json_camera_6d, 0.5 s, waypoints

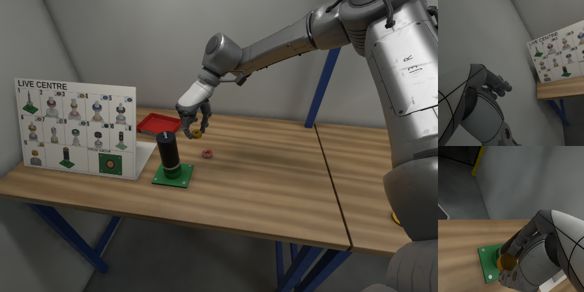R -68 -42 635, 1 75 66, -80 40 -44, 14, tips 15 30 134, 17 71 135, 7 49 68, -11 46 60. L -630 -35 124, 0 75 66, 34 62 -70, 104, tips 9 10 133, 25 -112 135, 7 -113 135, -11 -113 131. Base. Head -20 41. Camera 558, 0 -75 -66
{"right": {"position": [-0.068, -0.042, 0.635], "rotation": [0.595, 0.529, -0.605, -0.804, 0.398, -0.442], "gripper": 0.014, "thumb": [0.015, 0.030, 0.134], "index": [0.017, 0.071, 0.135], "middle": [0.007, 0.049, 0.068], "ring": [-0.011, 0.046, 0.060]}, "left": {"position": [-0.630, -0.035, 0.124], "rotation": [0.939, -0.229, 0.257, 0.344, 0.623, -0.702], "gripper": 0.104, "thumb": [0.009, 0.010, 0.133], "index": [0.025, -0.112, 0.135], "middle": [0.007, -0.113, 0.135], "ring": [-0.011, -0.113, 0.131]}, "base": [0.000, 0.000, 0.000], "head": [-0.351, 0.724]}

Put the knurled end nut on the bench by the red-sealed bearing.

{"right": {"position": [-0.013, -0.008, 0.688], "rotation": [-0.295, 0.634, -0.715, -0.956, -0.196, 0.220], "gripper": 0.000, "thumb": [0.014, 0.046, 0.129], "index": [0.019, 0.055, 0.130], "middle": [0.007, 0.048, 0.068], "ring": [-0.011, 0.045, 0.061]}, "left": {"position": [-0.629, -0.036, 0.124], "rotation": [0.939, -0.227, 0.259, 0.344, 0.624, -0.702], "gripper": 0.104, "thumb": [0.009, 0.010, 0.133], "index": [0.025, -0.112, 0.135], "middle": [0.007, -0.113, 0.135], "ring": [-0.011, -0.113, 0.131]}, "base": [0.000, 0.000, 0.000], "head": [-0.351, 0.724]}
